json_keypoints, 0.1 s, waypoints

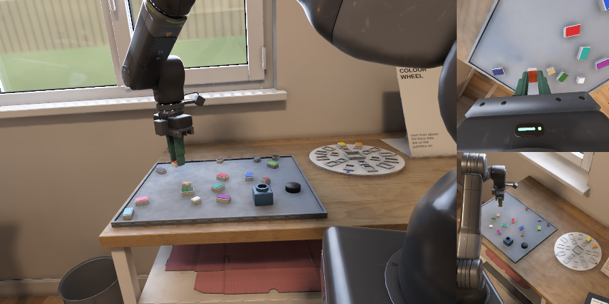R 463 479 71, 0 0 -100, -50 -87 0, 18. Base. Camera -145 159 312, 91 27 -32, 26 -96 -7
{"arm": {"points": [463.4, 478.7, 190.7, 473.0, 495.5, 70.8, 453.8, 462.4, 70.7]}, "base": [0.0, 0.0, 0.000]}

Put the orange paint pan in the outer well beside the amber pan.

{"arm": {"points": [493.9, 421.2, 191.0, 501.6, 435.8, 71.0, 486.2, 406.2, 71.0]}, "base": [-0.1, 0.2, 0.000]}
